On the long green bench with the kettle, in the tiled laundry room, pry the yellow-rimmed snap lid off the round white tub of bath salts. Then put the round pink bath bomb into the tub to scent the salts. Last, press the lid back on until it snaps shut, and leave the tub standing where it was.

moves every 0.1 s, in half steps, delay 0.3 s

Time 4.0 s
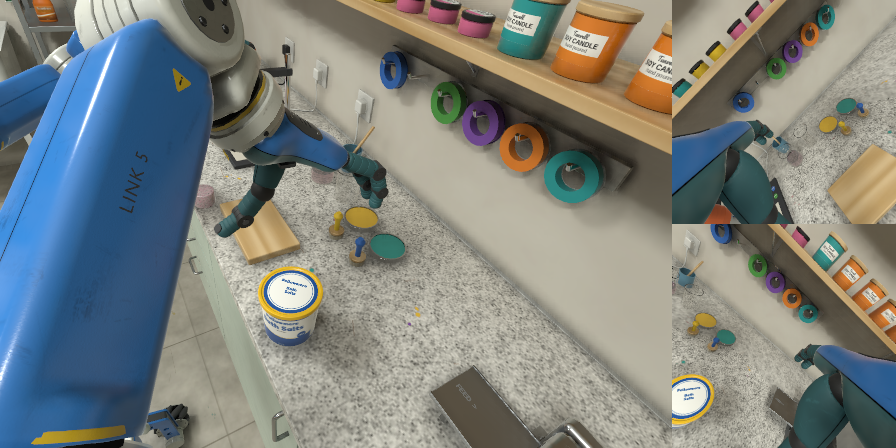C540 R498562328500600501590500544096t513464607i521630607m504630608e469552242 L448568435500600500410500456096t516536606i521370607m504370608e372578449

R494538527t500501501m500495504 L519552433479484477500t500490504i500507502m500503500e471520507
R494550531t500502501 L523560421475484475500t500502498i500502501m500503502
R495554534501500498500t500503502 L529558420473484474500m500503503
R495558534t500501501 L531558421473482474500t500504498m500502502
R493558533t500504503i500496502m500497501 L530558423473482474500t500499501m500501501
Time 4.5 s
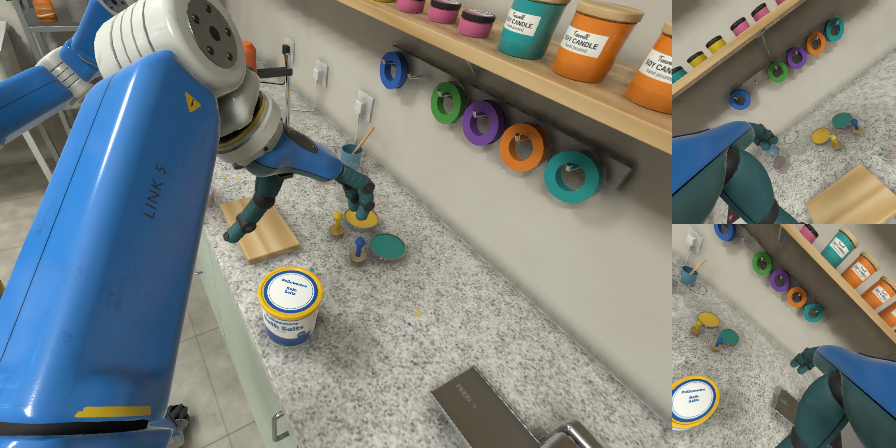C540 R497569332500600500590500544096t515471613i521620615m504621616e470554244 L452578424514598488415506447096t515522617i521383616m504380615e366580450

R493556533t500501500i500501499m500499500 L528560422474482472500t500489505i500508503m500505502
R495554534t500505502i500496502m500498501 L526560425476482473500t500500501i500500501m500500501
R494556536t500499499i500502499m500502499 L524564424475484475500t500496502i500502501m500501501e530590471
R493558537i500501500 L524564420473484474500t500504499i500496499m500498500
R493556537501498498500 L527562419473482474500m500499499
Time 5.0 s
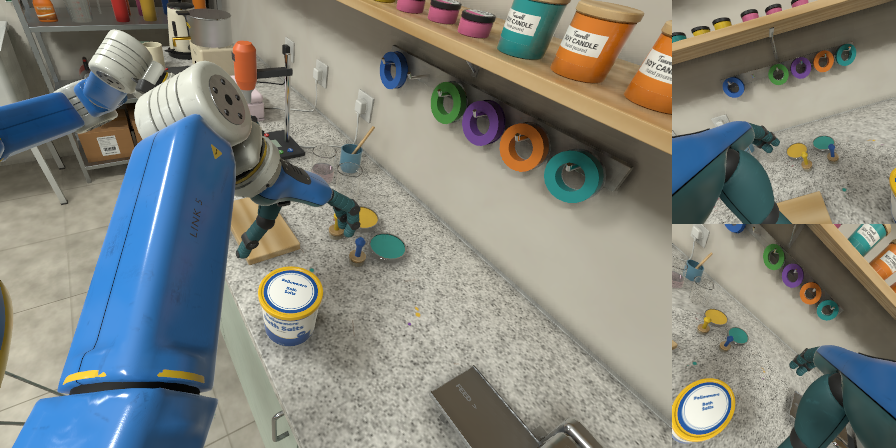C540 R496584342500600501590499544096t515475615i521619615m504619617e474560249 L461593403540587471427511433096t516520618i521387619m504384619e369596448

R494554536i500501500 L531560421476482473500i500498499
R493554533 L529560420476482473500
R492554530e509522525 L526560421476482473500
R493560526e508524523 L525562422473482474500
R495560520e507530516 L528566426475482475500
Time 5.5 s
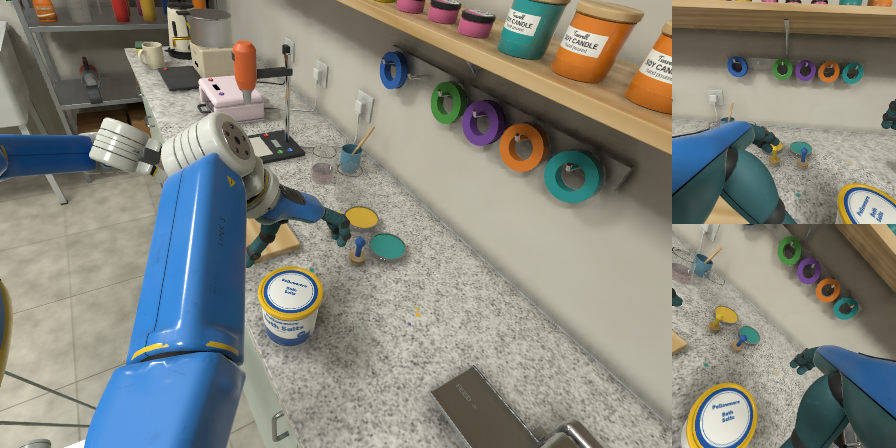C540 R495599352501600501589499545096t515474615i521620615m504621616e477566256 L470609383563567462441510420096t515523617i521383618m504383619e378619439

R496558511e506530510 L530576441479484477500
R495556504501500498500 L532590459482486479500
R495542502 L523582479486490483500e468550459
R493528501 L513564489489494487500e472532475
R495510502 L504534497
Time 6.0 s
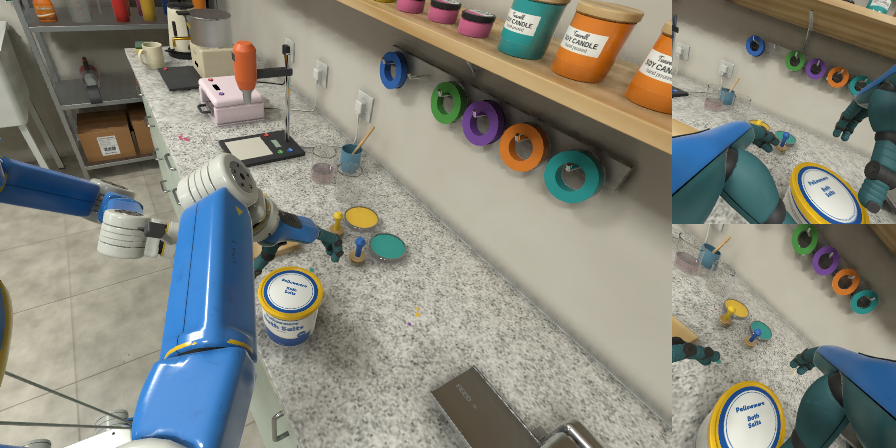C540 R494615357501600501589499545096t515474615i521620615m504621616e479573262 L478627365582543461456503410096t515524617i521383618m504383618e381641420

hold
L497498501500498500500
hold
hold
hold
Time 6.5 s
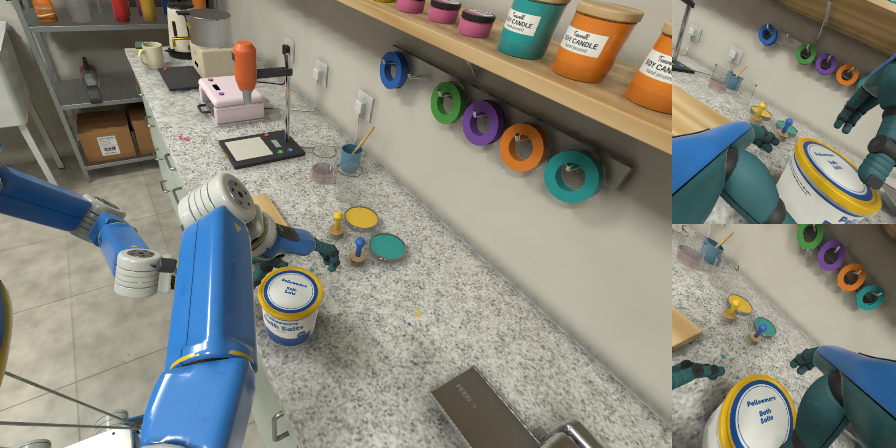C540 R493621357502600501589498545096t515474615i521620615m504621616e480576262 L481639362586534462459501409096t515524617i521383618m504383618e375649414

L499496502
R496494500 L497494501
L497494501
hold
L497496501
hold
